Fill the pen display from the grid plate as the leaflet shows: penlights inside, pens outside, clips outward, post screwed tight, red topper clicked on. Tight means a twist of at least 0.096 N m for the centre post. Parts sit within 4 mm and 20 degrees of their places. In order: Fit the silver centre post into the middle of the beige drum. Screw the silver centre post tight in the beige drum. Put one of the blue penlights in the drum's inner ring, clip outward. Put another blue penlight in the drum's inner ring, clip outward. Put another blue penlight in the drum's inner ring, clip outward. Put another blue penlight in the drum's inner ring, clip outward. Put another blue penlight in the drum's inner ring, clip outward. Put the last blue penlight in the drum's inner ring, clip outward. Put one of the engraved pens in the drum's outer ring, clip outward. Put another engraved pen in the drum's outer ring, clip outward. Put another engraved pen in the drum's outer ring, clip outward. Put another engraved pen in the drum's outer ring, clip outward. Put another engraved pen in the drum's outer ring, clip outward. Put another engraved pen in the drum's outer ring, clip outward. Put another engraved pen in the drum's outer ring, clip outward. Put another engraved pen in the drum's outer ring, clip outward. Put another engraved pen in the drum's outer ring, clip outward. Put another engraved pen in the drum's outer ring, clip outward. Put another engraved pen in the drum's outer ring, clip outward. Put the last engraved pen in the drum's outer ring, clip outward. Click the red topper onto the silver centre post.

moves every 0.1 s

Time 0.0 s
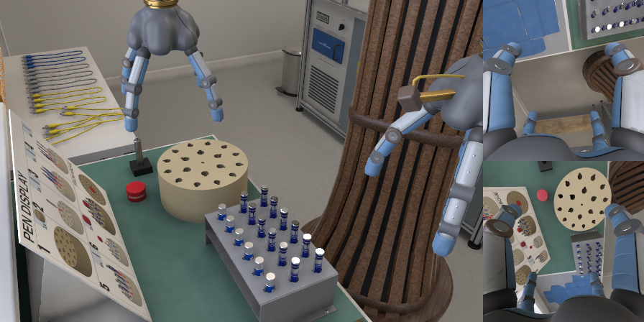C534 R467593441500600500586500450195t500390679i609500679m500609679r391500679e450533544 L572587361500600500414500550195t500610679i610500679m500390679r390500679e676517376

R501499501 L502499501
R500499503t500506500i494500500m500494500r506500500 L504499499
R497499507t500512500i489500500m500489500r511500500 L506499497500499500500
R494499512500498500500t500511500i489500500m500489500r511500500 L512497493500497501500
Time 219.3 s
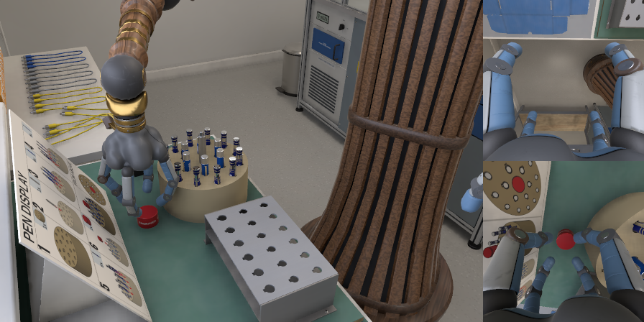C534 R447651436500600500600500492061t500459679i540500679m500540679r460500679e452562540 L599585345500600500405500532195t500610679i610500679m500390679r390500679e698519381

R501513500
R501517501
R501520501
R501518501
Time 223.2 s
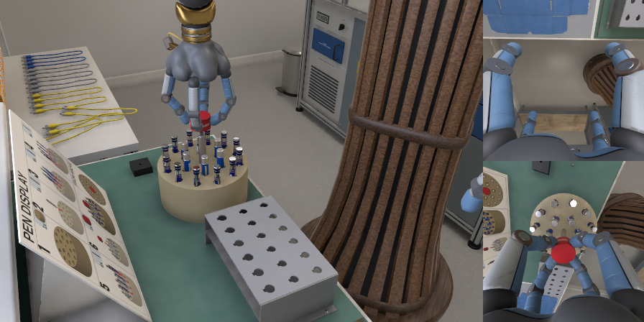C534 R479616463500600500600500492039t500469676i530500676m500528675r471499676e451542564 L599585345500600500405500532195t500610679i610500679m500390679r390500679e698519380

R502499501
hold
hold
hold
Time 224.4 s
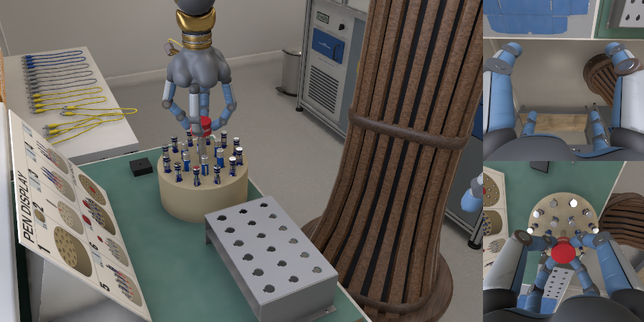C534 R479619463500600500600500492039t500469676i530500676m500528675r471500676e451544564 L599585345500600500405500532195t500610679i610500679m500390679r390500679e698519380

R501504501
R500504501
R500503501
R501503501
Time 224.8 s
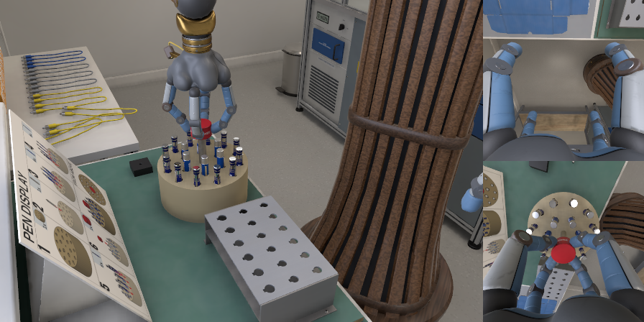C534 R479621463500600500600500492039t500469676i530500676m501528676r471500676e451545564 L599585345500600500405500532195t500610679i610500679m500390679r390500679e698519380

R501505501
R500506501
R500499501
hold
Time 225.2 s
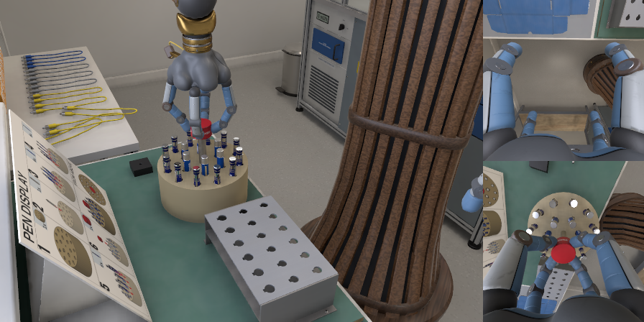C534 R479621463500600500600500492039t500469676i530500676m501528676r471500676e451546564 L599585345500600500405500532195t500610679i610500679m500390679r390500679e698519380

hold
hold
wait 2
R501502501
R501504501
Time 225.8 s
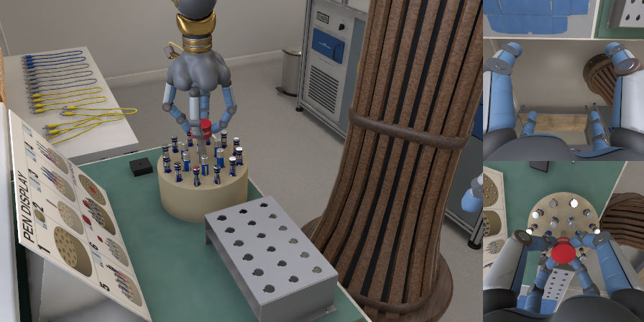C534 R479621463500600500600500492039t500469676i530500676m501528675r471500676e451546564 L599585345500600500405500532195t500610679i610500679m500390679r390500679e698519380

R500506501t500524486m498466479
R500508501
R500509501
R500510501t500524487i465500479m500466479r535500479
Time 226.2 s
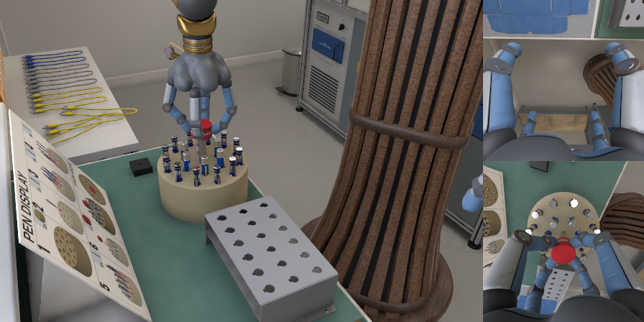C534 R479621463500600500600500492039t500470676i530501675m500529675r471500676e451546564 L599585345500600500405500532195t500610679i610500679m500390679r390500679e698519380

R500510501
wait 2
R500505501
R500501501
R500499501
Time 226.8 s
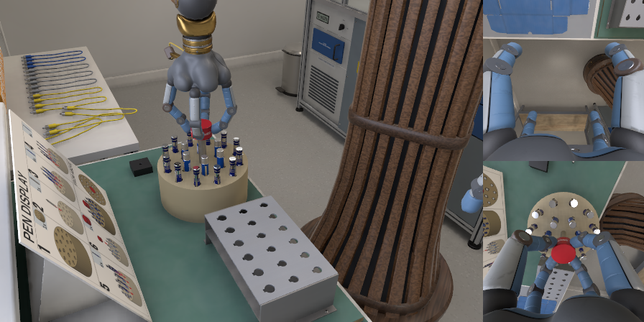C534 R479621463500600500600500492039t500470676i530501676m501529676r471500676e451546563 L599585345500600500405500532195t500610679i610500679m500390679r390500679e697519380

R500498501
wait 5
R500500501t500518491i472499485m500473485r527500485
Rt500506497i490500496m500490496r510500496
Rt500499500i501500500m500500501r499500500
